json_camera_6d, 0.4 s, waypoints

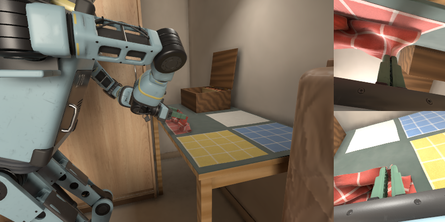R 73 25 815, 92 26 29, 23 23 -95, 8. L 40 -5 947, 92 26 29, -24 -23 95, 2. Base. Camera 1073, -6 -97 -24
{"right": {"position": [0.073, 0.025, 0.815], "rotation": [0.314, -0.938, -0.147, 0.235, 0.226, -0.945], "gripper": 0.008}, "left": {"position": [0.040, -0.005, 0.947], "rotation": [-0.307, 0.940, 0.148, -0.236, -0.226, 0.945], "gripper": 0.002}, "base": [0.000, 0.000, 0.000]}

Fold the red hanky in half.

{"right": {"position": [0.076, 0.018, 0.815], "rotation": [0.329, -0.934, -0.140, 0.235, 0.225, -0.946], "gripper": 0.004}, "left": {"position": [0.043, -0.012, 0.946], "rotation": [-0.322, 0.936, 0.141, -0.236, -0.224, 0.946], "gripper": 0.000}, "base": [0.000, 0.000, 0.000]}
